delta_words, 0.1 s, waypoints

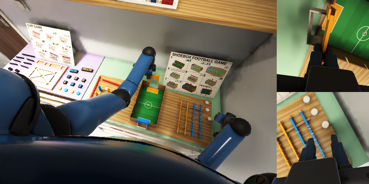R 479 714 210, 28 87 41, 83 0 -56, 32. L 74 738 530, 6 100 -1, -7 0 -100, 10. Base. Camera 909, 0 88 48, 100 0 0

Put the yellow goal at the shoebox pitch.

R left 1 open 1 L right 12 down 4 away 5 cw 11 close 10 B500501500
